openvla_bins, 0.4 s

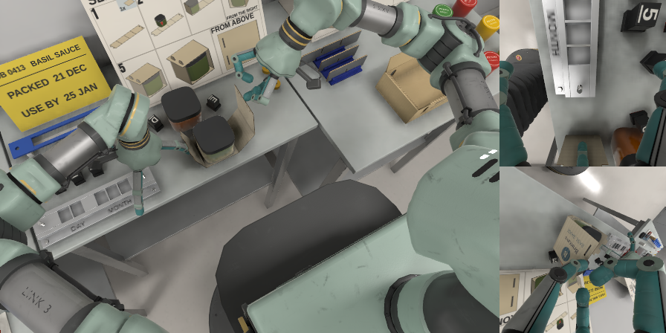R -3 -154 733, -53 56 64, -70 14 -70, 10, tips 0 1 147, 16 10 109, -17 10 108. L -238 7 793, -10 42 90, -85 -51 14, 142, tips 0 104 131, 90 -52 133, -89 -52 133. Base. Camera 785, 4 -39 -92

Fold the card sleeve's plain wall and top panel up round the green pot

96 149 136 126 126 129 18 128 128 128 128 128 128 128 128 128 137 124 130 129 128 128 255 128 128 128 128 128 128 128 128 128 128 128 128
